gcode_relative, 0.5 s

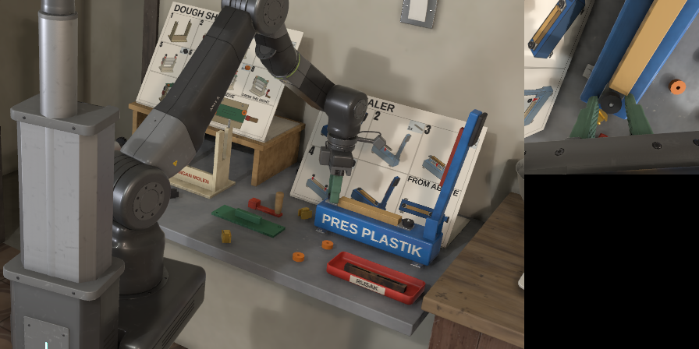R 570 -289 84, 0 1 -100, -95 -32 0, 32. Base. Camera -1113 -568 866, 88 24 -40, 30 -95 10

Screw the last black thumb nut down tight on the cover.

G91 G1 X-0.2 Y0.6 Z-1.2 A-0.2 B0.2 C-20.5 S13.1
